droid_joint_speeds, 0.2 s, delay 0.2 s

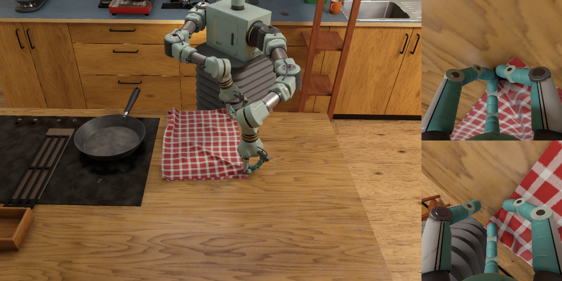R joints 87 -21 -93 77 -104 87 -71, 300 275 20, -26 20 -95, 75 -58 -33, 41, tips 0 -28 147, 25 14 146, -25 15 146. L joints 92 56 -100 53 -121 106 -16, 532 565 14, -7 5 -100, 93 36 -5, 3, tips 0 16 140, 5 -2 138, -6 -2 138. Torso joints 372. Camera 1378 1223 980, -55 -57 -62, -72 69 1

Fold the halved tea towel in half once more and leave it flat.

[0.00, 0.00, 0.00, 0.00, 0.00, 0.00, 0.00, 0.68, 0.000, 0.000, 0.000, 0.000, 0.000, 0.000, 0.000, 0.000, 0.000, -0.01, 0.00, 0.00, -0.02, 0.00, 0.00, -0.01, 0.73, 0.000, 0.000, 0.000, 0.000, 0.000, 0.000, 0.000, 0.000, 0.000, 0.000]
